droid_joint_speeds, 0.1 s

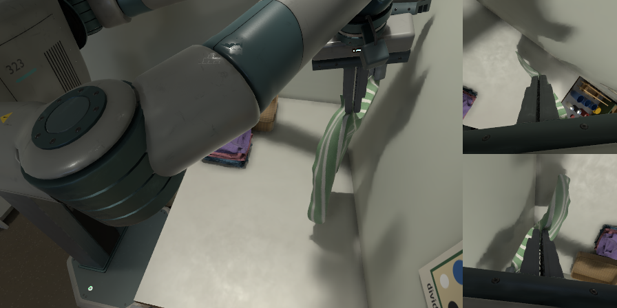R joints 102 12 -80 66 -89 85 -31, 768 23 460, 27 26 -93, -96 8 -25, 3. L joints 103 16 -83 41 99 -91 -110, 834 153 456, 16 -25 -95, 66 -69 29, 2. Torso joints 778. Base. Camera 623 -423 772, -14 66 -74, 98 19 -1

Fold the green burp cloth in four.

[0.00, -0.01, 0.00, -0.01, 0.00, 0.00, 0.00, 0.98, 0.00, 0.01, 0.00, 0.01, 0.00, 0.00, 0.00, 1.00, 0.000, 0.000, 0.000, 0.00]
